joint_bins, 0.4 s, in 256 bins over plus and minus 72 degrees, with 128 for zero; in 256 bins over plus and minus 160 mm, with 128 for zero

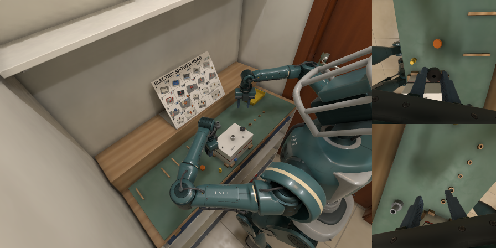R joints 90 44 -90 93 -90 90 98, 498 -214 144, 0 0 -100, -75 -66 0, 45. L joints 83 46 -82 112 -93 95 141, 421 178 147, -1 0 -100, 97 -24 -1, 27. Torso joints 379. Base. Camera 48 534 936, 56 -38 -74, -66 -74 -13

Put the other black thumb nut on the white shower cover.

128 128 128 128 128 128 128 104 131 109 126 129 129 129 139 1 129 128 128 128
